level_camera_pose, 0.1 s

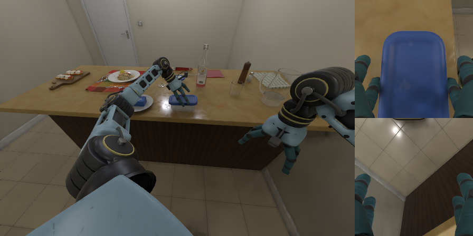R 277 329 211, 0 100 0, -64 0 77, 112, tips 19 -66 131, 19 66 131, -19 66 131, -19 -66 131. L 48 378 605, 59 81 -5, -8 0 -100, 112, tips 19 67 132, 19 -66 131, -19 -56 134, -19 56 133. Camera 457, 0 67 74, 100 0 0
R569582303500600500436500577112t500500500i500500500m500500500r500500500 L512594401559581495492500400112t500500500i500500500m500500500r500500500

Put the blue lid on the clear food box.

L512595402m500505501r500495501
